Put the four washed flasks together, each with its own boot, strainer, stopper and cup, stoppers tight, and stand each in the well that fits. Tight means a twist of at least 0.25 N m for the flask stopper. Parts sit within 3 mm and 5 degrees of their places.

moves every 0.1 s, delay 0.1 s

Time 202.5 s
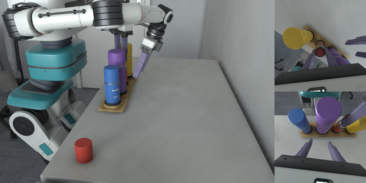C526 R500600499457589515533500594070e481534436 L481594526500600500558500419041e493517599

R489510549510506524500
R481508543510506524500
R480504530509505520500
R483501518507503515500
R489500508505501508500
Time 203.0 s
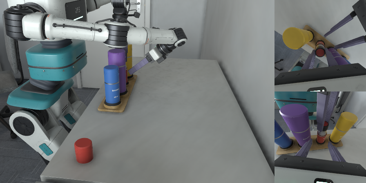C526 R493604521427559534542500591070e481551458 L481594526500600500558500419041e493517599

R495500503502500504500
R499500501
hold
hold
hold
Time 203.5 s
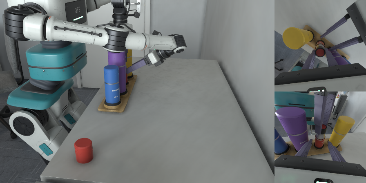C526 R490604523424554536542500591070e480553459 L481594526500600500558500419041e493517599

R495503501
R489507503
R482513506
R477517509500501499500
R477516510
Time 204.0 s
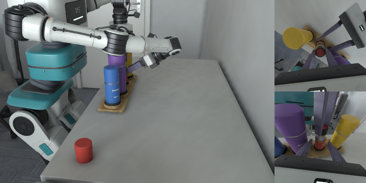C526 R483609525424555536543500590070e480555452 L481594526500600500558500419041e493517599

R481513508
R489508505
R495504502
hold
hold
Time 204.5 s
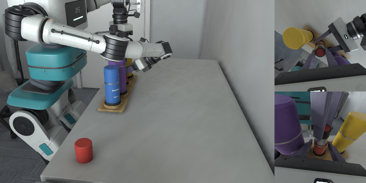C526 R477613528425555536543499590070e480558449 L481594526500600500558500419041e493517599

hold
R500499500500500500460
R500500500500500500460
R500500500500500500460
hold
R500500499500500500460
R500500499500500500490
R500500499500499500490 L500501501500512499500
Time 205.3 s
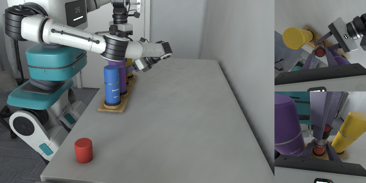C526 R477613528425555537543499590051e480558449 L481594526500600500558500419041e493517599

R500500499500499501490 L500501501500532500500
L500502501500547500500
L500502501500552500500e501505502
L500502501500552500500
L501502501500552500500
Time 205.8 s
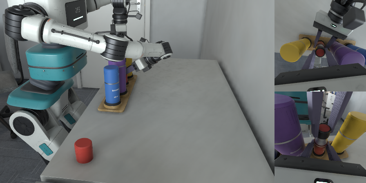C526 R477613528424555536543500590051e480558450 L481595526500600500492500400041e493520600

L501502501500552500500
R500500499500500500500 L501502501500552500500
L501502501500552499500e500504502
L501502501500552499500
L501502501500552500500
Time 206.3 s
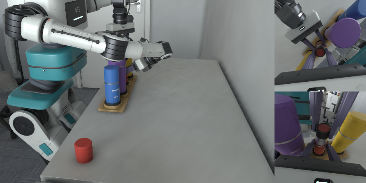C526 R477613528425555536543500590051e480558450 L481595526500600500413500451041e494523600

L501502501500552500500
L501502500500552499500e501505500
L501502500500552499500
L501502500500552500500
L501502500500552500500
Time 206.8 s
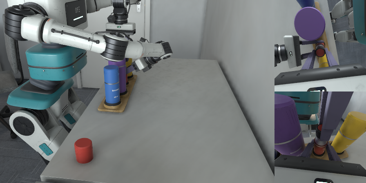C526 R477613528425555536543499590051e480558450 L481595526500600500411500545041e495527600

L501502499500552499500e501504498
L500502499500552499500
L501502499500552500500
L501502499500552500500
L500502499500552499500e501504500
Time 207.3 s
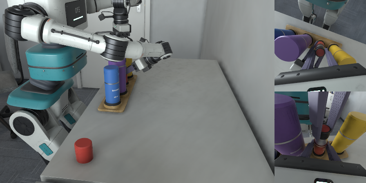C526 R477613528425554537543499590051e480558449 L481595525500600500487500599041e495530599

L500501499500552499500
L500501499500552500500
L501501499500552500500e501505501
L500502500500552500500
L500502500500552500500
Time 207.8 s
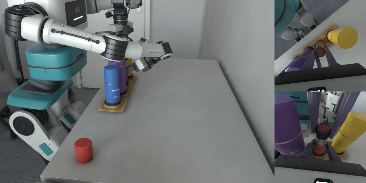C526 R477613528425555537543499590051e480557450 L481595525500600500575500566041e496532599

L500502500500551500500e500504501
L500501500500551500500
L500501500500540500500
L500501500500520499500
hold
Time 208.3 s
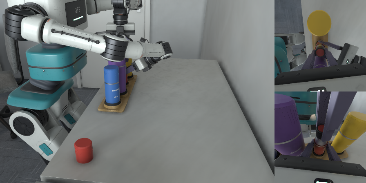C526 R477613528425555536543499590051e480558449 L481595526500600500599500489041e496534599

hold
hold
L501501500500500500514
hold
hold
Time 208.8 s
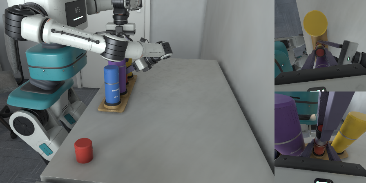C526 R477613528424554537543499590051e480558449 L481595526500600500599500486049e496534599

R500500499500500500500 L500501500
hold
hold
L500499500500487500500
L500499500500466500500e499493501
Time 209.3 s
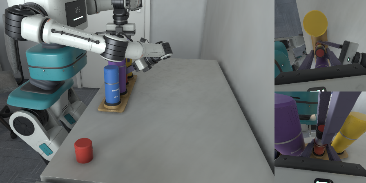C526 R477613528425554537543499590051e480558449 L481595526500600500600500494055e496534599

L501499500500452500500
L501499500500447500500
L501499500500446500500
L500500500500446500500
L500500501500447500500
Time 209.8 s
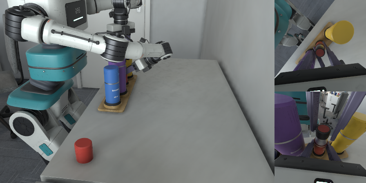C526 R477613528425554537543499590051e480558449 L481595525500600500561500579055e495531599

L500500501500447500500e499494502
L500500500500446500500
L500500500500446499500
L500500501500447499500e499495501
L500500501500447500500
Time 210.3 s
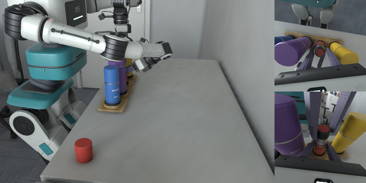C526 R477613528425554537543499590051e480558449 L481595526501600500466500594055e495528600

L500500501500447501500e498493502
L500500500500447500500
L500500500500446500500
L499500500500446500500
L499500500500447500500e499493501
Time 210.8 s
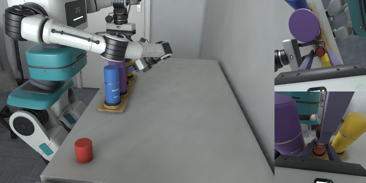C526 R477613528425554537543499590051e480558449 L482595526500600500402500521055e494526600

L499500500500447500500
L500500500500447500500
L500500500499447500500
L500500500499446500500e498493501
L500500500500446500500
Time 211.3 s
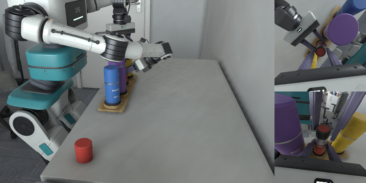C526 R477613528425554537543499590051e480558449 L482595527500600500430500429055e494522601

L500500499500447501500
L499500499499447501500e498494500
L499500500500446500500
L500500500500446500500
L500500499500447500500e498492499
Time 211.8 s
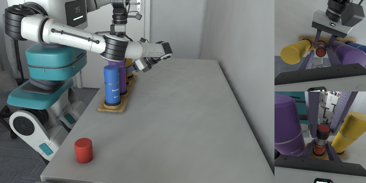C526 R477613528425554537543499590051e480558449 L481595527500600500523500403055e493519600

L500500499499447500500
L501499499499447500500
L501500500500447500500
L500500500500458500500e498491498
L500500499500480500500
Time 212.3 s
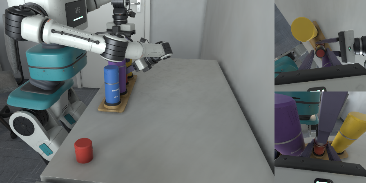C526 R477613528424554537543499590051e480558449 L481595526501600500592499462055e492515599

hold
L500500500
hold
L500500500500500500460
L500500500500500500460
L500500500500500500460
hold
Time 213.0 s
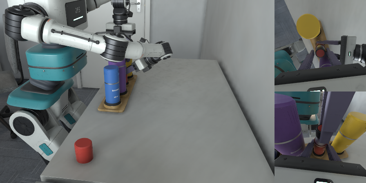C526 R477613528425554537543499590051e480558449 L481595526501600500594499465055e492514599

hold
L500500499500500500490
L500500499500512500490
L500500499500534500490
L500500500500548500500
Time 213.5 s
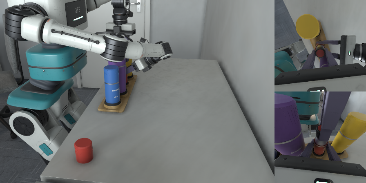C526 R477613528425554537543499590051e480558449 L481595526501600500588499453041e492516599

L500500500500553500500e501506502
L499500500500554500500
L499500500500554500500
L499500500501553500500
L499500500501553500500e502505499
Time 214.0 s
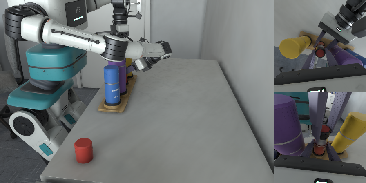C526 R477613528425555537543499590051e480558449 L482595526500600499508499400041e493520600

L499500500501554500500
L499500501500554500500
L499500501500554500500e501506501
R500500499 L499500501501554500500
L499501501501554500500
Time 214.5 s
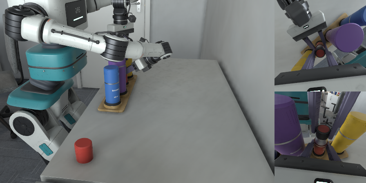C526 R477613528425555536543499590051e480558449 L482595525500600499420499440041e494523600

L500501501501554500500e501504500
L500501502500553499500
L500500502500553499500
L501500502501554499500
L501500501501554499500e501502499
